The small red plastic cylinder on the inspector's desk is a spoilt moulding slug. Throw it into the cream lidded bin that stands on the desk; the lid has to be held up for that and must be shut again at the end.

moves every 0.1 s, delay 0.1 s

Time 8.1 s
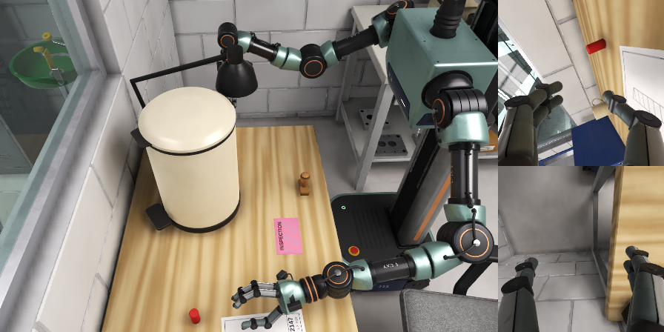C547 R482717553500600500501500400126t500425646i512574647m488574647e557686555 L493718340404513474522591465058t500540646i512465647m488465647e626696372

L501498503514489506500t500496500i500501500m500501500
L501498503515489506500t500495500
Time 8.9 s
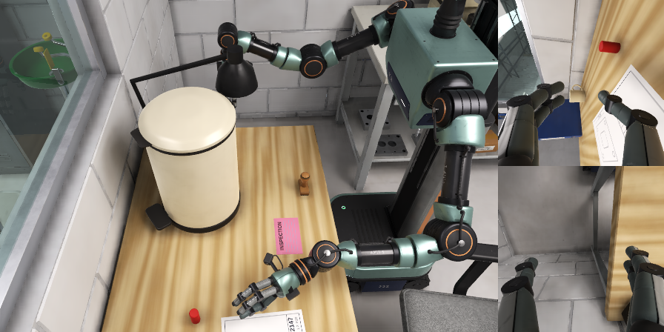C547 R482717553500600500501500400126t500425646i512574647m488574647e557686555 L493719342415516450510598514050t500534645i512467647m488467647e623705379

L499500506517491504500
L498499506518491503500
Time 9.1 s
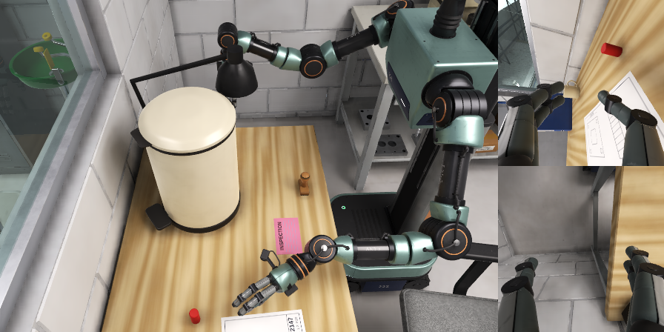C547 R482717553500600500501500400126t500425646i512574647m488574647e557686555 L493719343418520446505596527049t500534645i512467647m488467647e621706381

L497499506518492502500
L495499506518493502500
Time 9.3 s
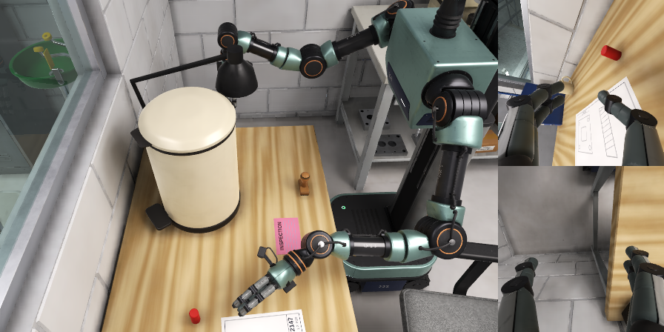C547 R482717553500600500501500400126t500425646i512574647m488574647e557686555 L493719344421525444501592539049t500534645i512467647m488467647e619707382

L494499506518494502500
L493499506519494502500
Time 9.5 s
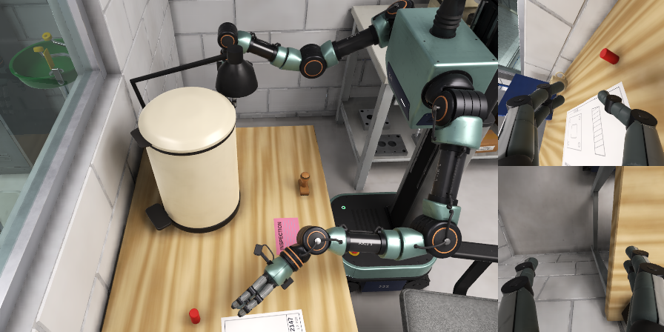C547 R482717553500600500501500400126t500425646i512574647m488574647e557686555 L492719345424531444498586551049t500534645i512467647m488467647e616707383

L493499505519495502500
L492498505519495502500
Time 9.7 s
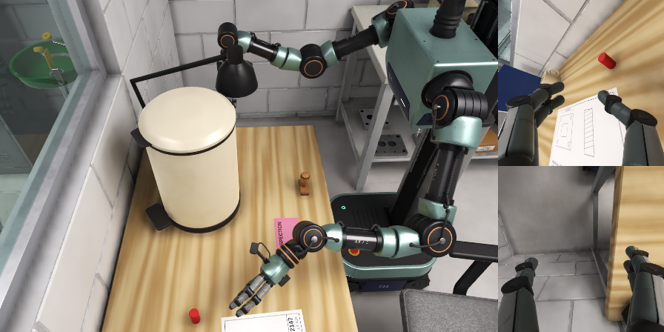C547 R482717553500600500501500400126t500425646i512574647m488574647e557686555 L490720346426540446493576565049t500534645i512467647m488467647e611707384

L492497504519495503500
L492497505519495503500
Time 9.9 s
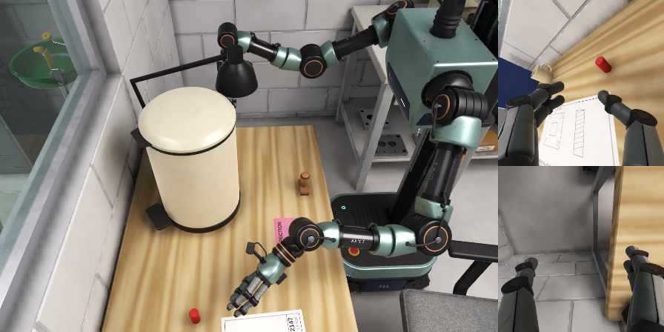C547 R482717553500600500501500400126t500425646i512574647m488574647e557686555 L488720347427544448491569572049t500534645i512467647m488467647e610706384

L493497504519495503500
L493497504519495503500
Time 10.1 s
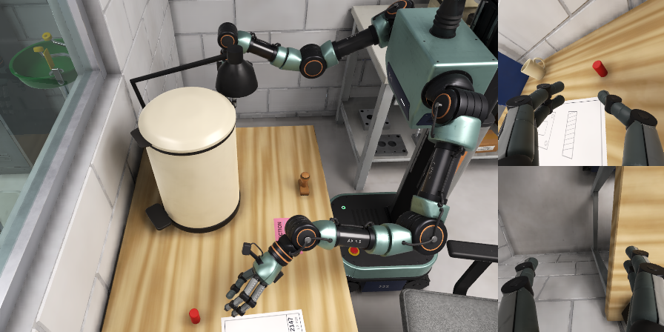C547 R482717553500600500501500400126t500425646i512574647m488574647e557686555 L486720348428550452487558580049t500534645i512467647m488467647e607705384

L493497503518494503500
L493498503518494503500
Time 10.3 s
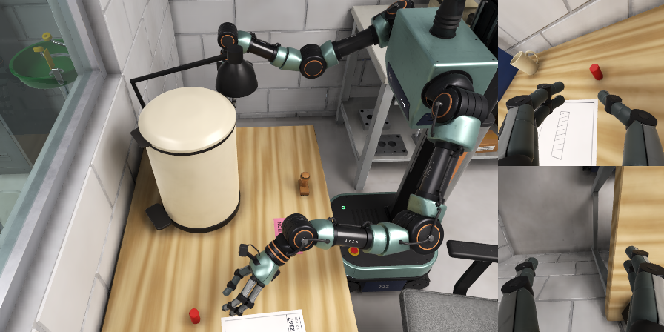C547 R482717553500600500501500400126t500425646i512574647m488574647e557686555 L485720349429555456483547587049t500534645i512467647m488467647e604704384

L493499504519494503500
L493499504518493503500
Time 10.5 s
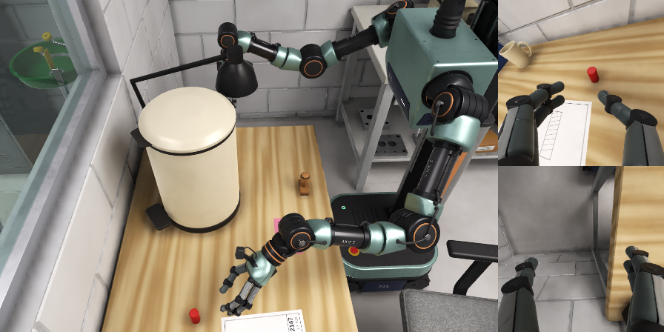C547 R482717553500600500501500400126t500425646i512574647m488574647e557686555 L483720350429559461478534591049t500534645i512467647m488467647e601703384

L492500504518493502500
L492502504518493502500
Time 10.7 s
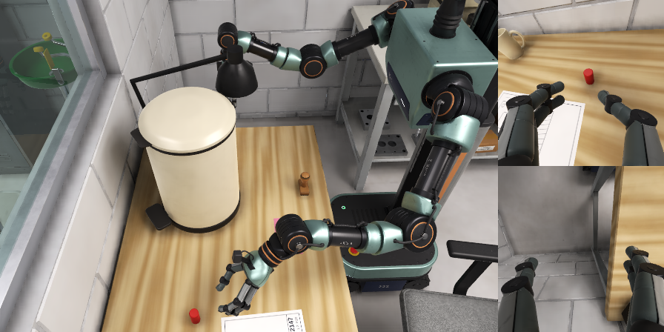C547 R482717553500600500501500400126t500425646i512574647m488574647e557686555 L482720350430563465473522594049t500534645i512467647m488467647e599701385

L491505503514494502500
L491507502510495501500
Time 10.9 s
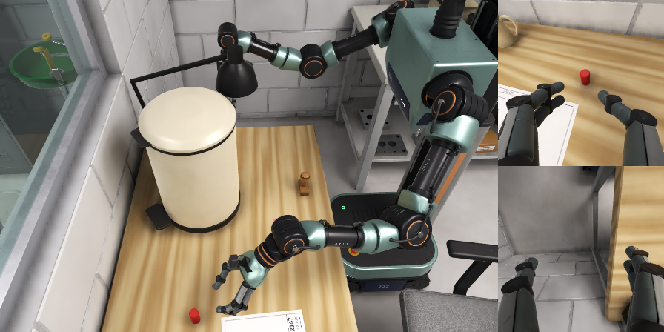C547 R482717553500600500501500400126t500425646i512574647m488574647e557686555 L479721351431567471467506594049t500534645i512467647m488467647e595700386

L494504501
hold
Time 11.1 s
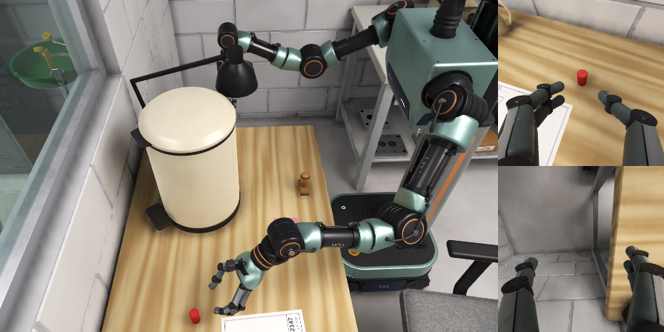C547 R482717553500600500501500400126t500425646i512574647m488574647e557686555 L477723351432568473465501593049t500534645i512467647m488467647e593700387

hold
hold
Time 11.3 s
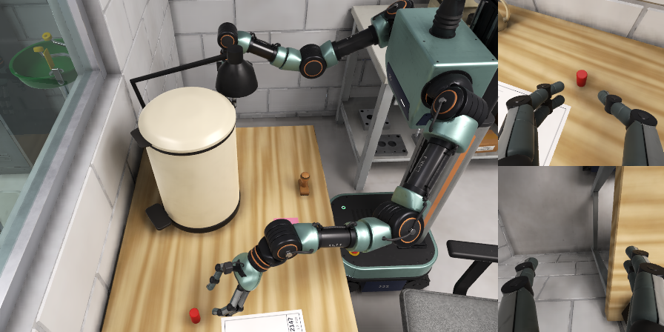C547 R482718553500600500501500400126t500425646i512574647m488574647e557686555 L477723351432568473464500593049t500534645i512467647m488467647e592699387

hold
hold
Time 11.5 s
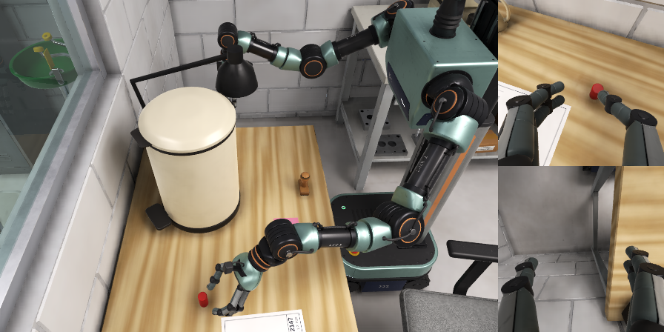C547 R482717553500600500501500400126t500425646i512574647m488574647e557686555 L477723351432568473464500593049t500534645i512467647m488467647e592699387

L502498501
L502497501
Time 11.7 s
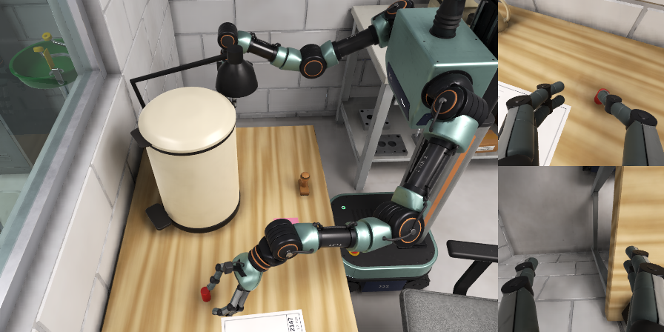C547 R482718553500600500501500400126t500425646i512574647m488574647e557686555 L477723351432568473464501593049t500534645i512467647m488467647e592699387

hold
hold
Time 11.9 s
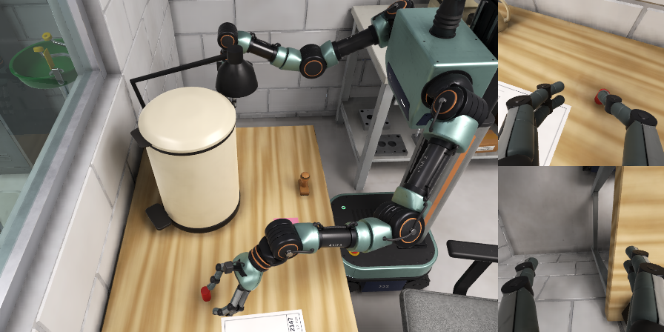C547 R482718553500600500501500400126t500425646i512574647m488574647e557686555 L477723351432568473464501593049t500534645i512467647m488467647e592699387

hold
L500500504500506501500
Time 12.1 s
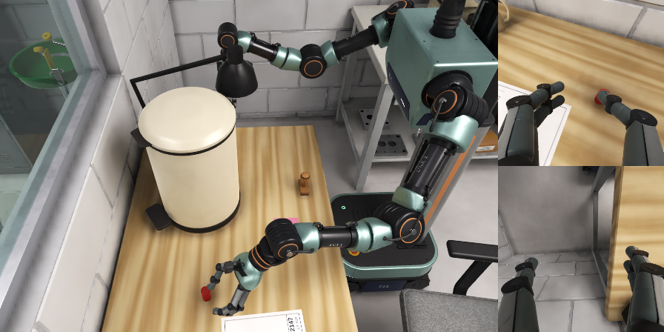C547 R482717553500600500501500400126t500425646i512574647m488574647e557686555 L477722351432568473464501593049t500534645i512467647m488467647e592699387

L499502507500513501500
L498504507500517500500
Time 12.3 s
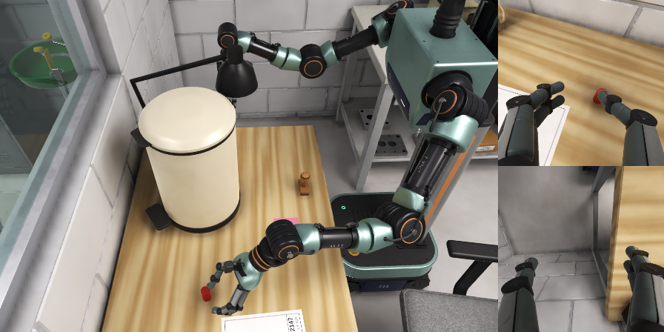C547 R482718553500600500501500400126t500425646i512574647m488574647e557686555 L477723353430568479472500596049t500534645i512467647m488467647e593699386

L497504507500518500500
L496505508501519500500
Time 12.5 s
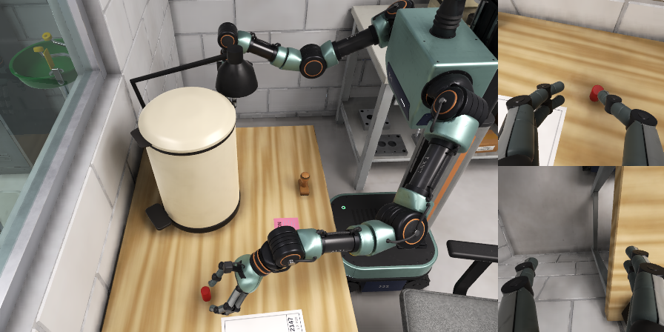C547 R482717553500600500501500400126t500425646i512574647m488574647e557686555 L476724354428568488484500599049t500534645i512467647m488467647e593698385

L496505509500519500500
L496505509500519500500
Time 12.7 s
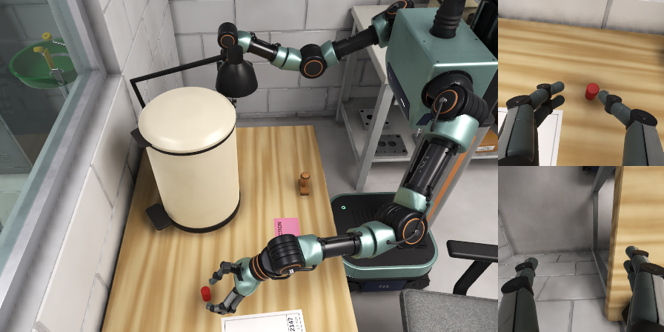C547 R482717553500600500501500400126t500425646i512574647m488574647e557686555 L475726356427568497495500600049t500534645i512467647m488467647e593697385

L495508509500518500500
L493512508500515501500
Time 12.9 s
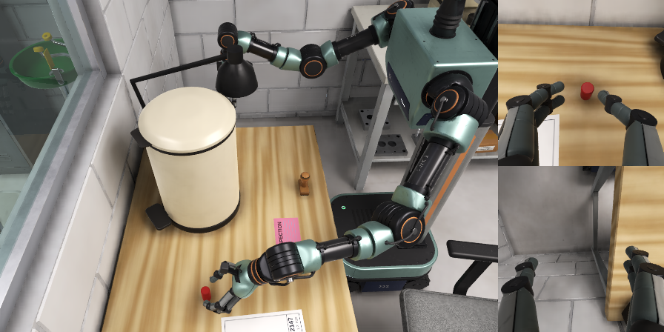C547 R482717553500600500501500400126t500425646i512574647m488574647e557686555 L474727358427568506508500600049t500534645i512467647m488467647e591696385

L492516507500511501500
L492516505500506500500
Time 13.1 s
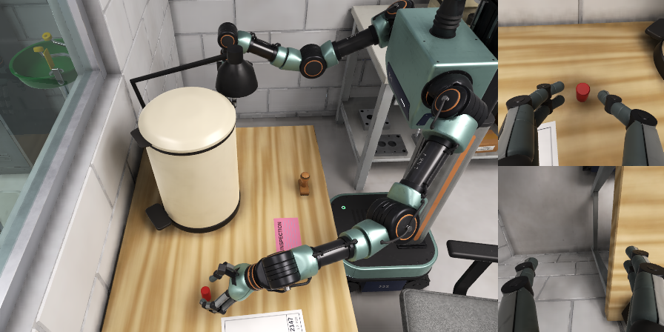C547 R482717553500600500501500400126t500425646i512574647m488574647e557686555 L472730359428568513518500598049t500534645i512467647m488467647e587694386

L493514504
L497508502
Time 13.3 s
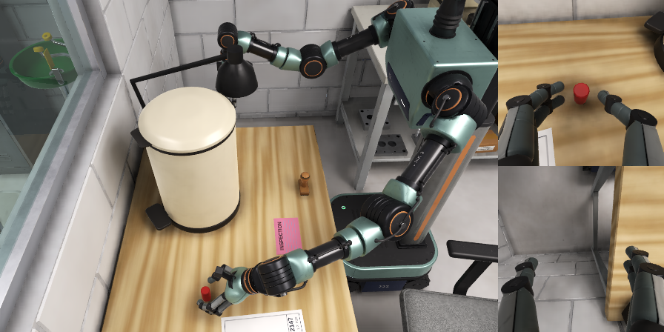C547 R482717553500600500501500400126t500425646i512574647m488574647e557686555 L470734360428568516521499598049t500534645i512467647m488467647e584692388

hold
hold
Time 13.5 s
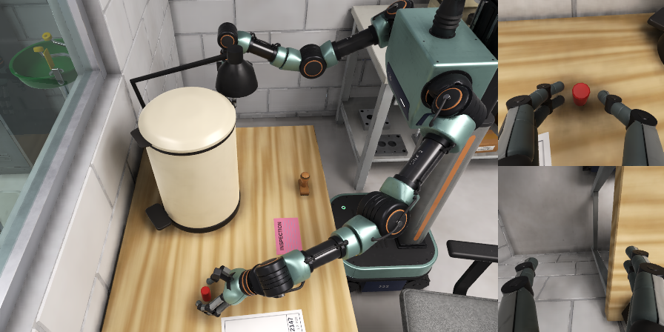C547 R482718553500600500501500400126t500425646i512574647m488574647e557686555 L469736360428568516521499598049t500534645i512467647m488467647e582691389

hold
Lt500496500i500505500m500505500
Lt500495500
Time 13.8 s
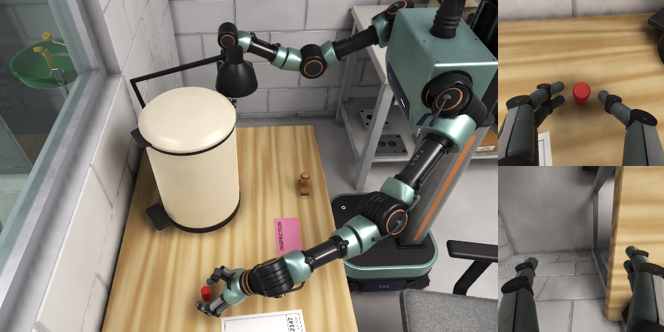C547 R482717553500600500501500400126t500425646i512574647m488574647e558686555 L470736360428568516521500598049t500534645i512467647m488467647e582691389

Lt500495500i500506500m500506500
Lt500495500i500506500m500506500
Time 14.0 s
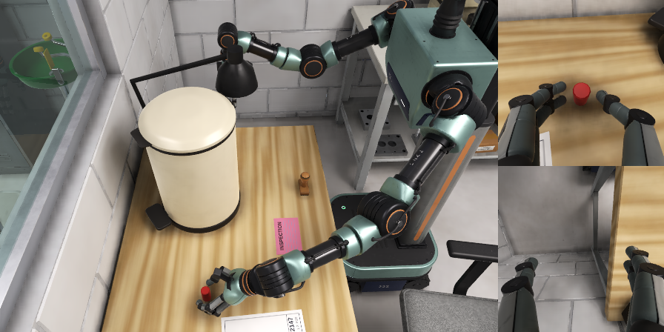C547 R482718553500600500501500400126t500425646i512574647m488574647e558686555 L470736360428568516521500598042t500531646i512471647m488471647e582691389

Lt500495500i500506500m500506500
Lt500495500i500506500m500506500
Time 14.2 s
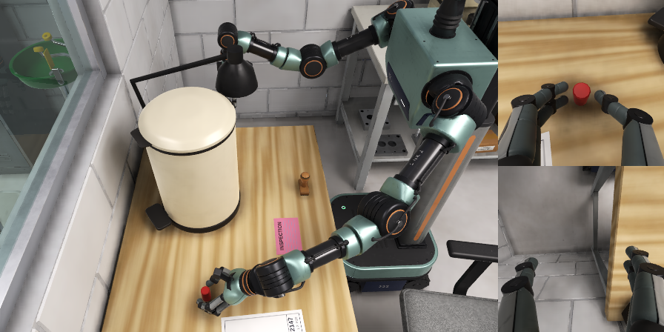C547 R482717553500600500501500400126t500425646i512574647m488574647e557686555 L470736360428568516521500598036t500528646i512474647m488474647e582691389

Lt500495500i500506500m500506500
Lt500495500i500506500m500506500
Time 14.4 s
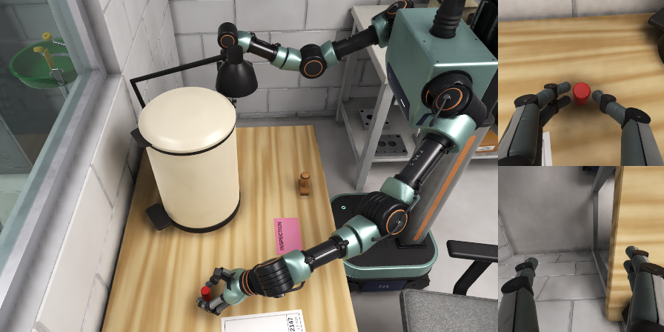C547 R482717553500600500501500400126t500425646i512574647m488574647e557686555 L470736360428568516521500598030t500525646i512478647m488478647e582691389

Lt500495500i500506500m500506500
Lt500495500i500506500m500506500
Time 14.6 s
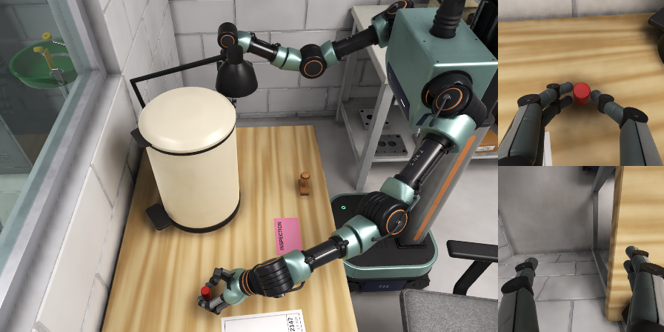C547 R482717553500600500501500400126t500425646i512574647m488574647e557686555 L470736360428568516521500598024t500522646i512481647m488481647e582691389

Lt500495500i500506500m500506500
Lt500500499i500506500m500501500
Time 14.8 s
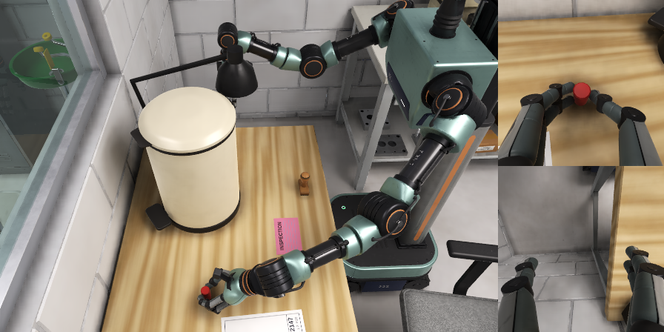C547 R482717553500600500501500400126t500425646i512574647m488574647e557686555 L470736360428568516521500598019t500520646i512484647m488483647e582691389

Lt500496498i500503498m500503498
Lt500493497i500504497m500505497
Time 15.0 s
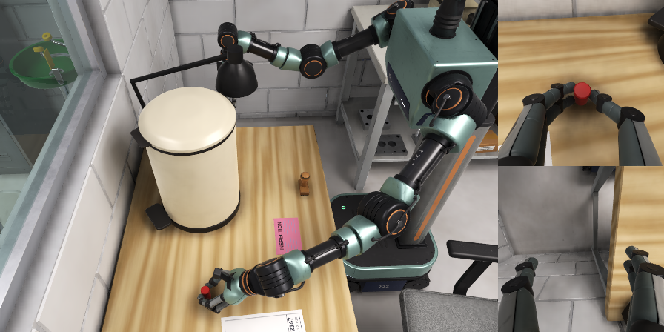C547 R482717553500600500501500400126t500425646i512574647m488574647e557686555 L470736360428568516521500598019t500521646i512485648m488484648e582691389

Li500503498m500505498
hold
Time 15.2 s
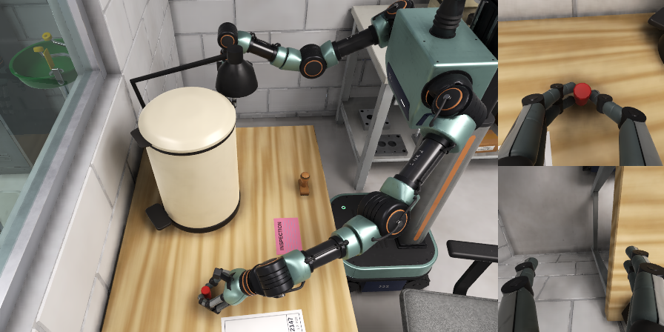C547 R482718553500600500501500400126t500425646i512574647m488574647e557686555 L470736360428568516521500598018t500520645i512485646m488484646e582691389

hold
L501486502501499501500
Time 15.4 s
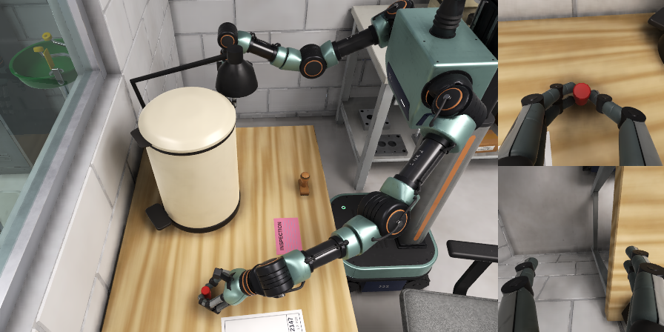C547 R482717553500600500501500400126t500425646i512574647m488574647e557686555 L470736360428568516521500598018t500519645i512485647m488484647e582691389

L499473503504498501500
L496466507509497501500
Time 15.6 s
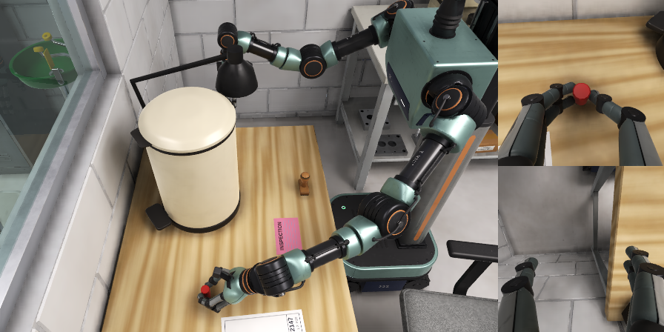C547 R482718553500600500501500400126t500425646i512574647m488574647e557686555 L469733360428567516520499598018t500519645i512485647m488484647e582692389

L493468512514496501500
L490474516517496500500
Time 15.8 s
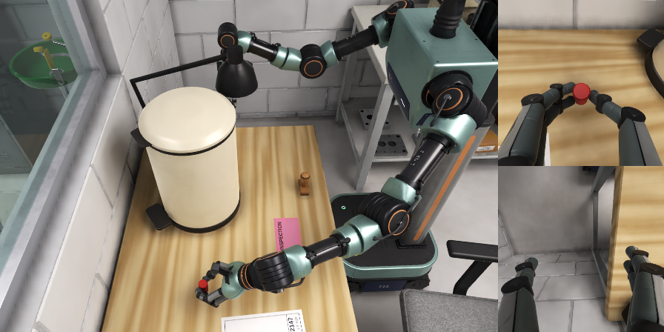C547 R482717553500600500501500400126t500425646i512574647m488574647e557686555 L468724363427565521517488598017t500519645i512484647m488484647e581689388

L488480517518496499500
L487478519518496498500
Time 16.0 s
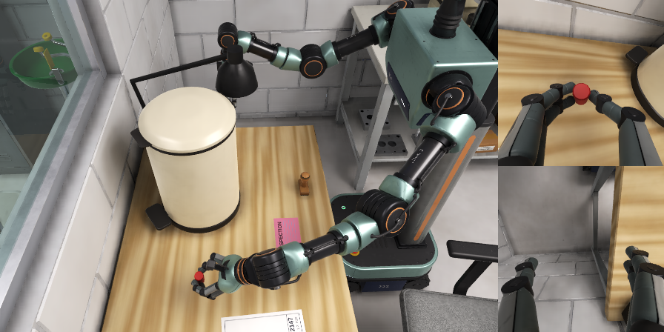C547 R482717553500600500501500400126t500425646i512574647m488574647e557686555 L466721365427563525515479597017t500519645i512484647m488484647e580688388

L486471520517496497500
L483464523517496499500
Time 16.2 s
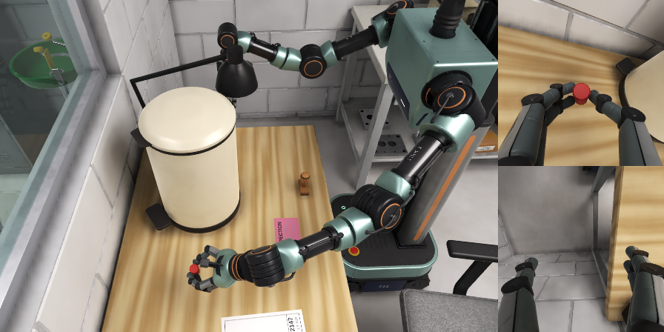C547 R482718553500600500501500400126t500425646i512574647m488574647e557686555 L463717369427561531512466593017t500519645i512484647m488484647e577685389

L480461524517495501500
L479462527518494502500
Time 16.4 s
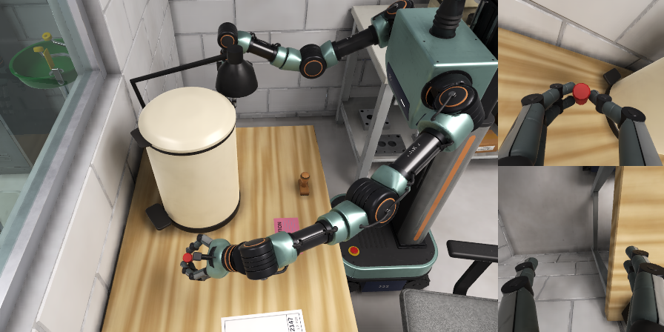C547 R482717553500600500501500400126t500425646i512574647m488574647e557686555 L459710374427558536509455589017t500519645i512484647m488484647e573681391

L479463527517494502500
L481466527517495502500
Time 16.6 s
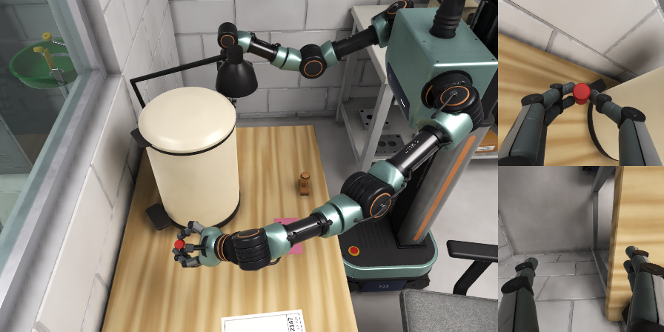C547 R482717553500600500501500400126t500425646i512574647m488574647e558686555 L454702379424552540505444583017t500519645i512484647m488484647e570677393

L482466527518496502500
L483468528518496501500
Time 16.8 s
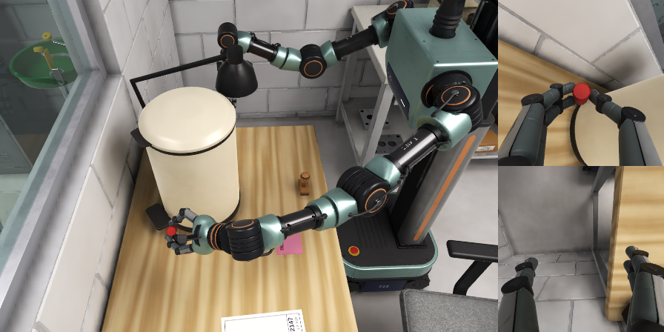C547 R482718553500600500501500400126t500425646i512574647m488574647e558686555 L450695384423546543503435576017t500519645i512484647m488484647e567675395

L483468528517496501500
L484468529518496501500
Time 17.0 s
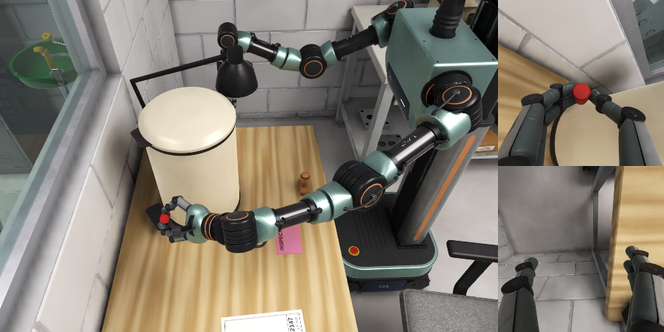C547 R482717553500600500501500400126t500425646i512574647m488574647e558686555 L446689390421540547501425567017t500519645i512484647m488484647e565672397

L486469527518497501500
L487469527517497501500
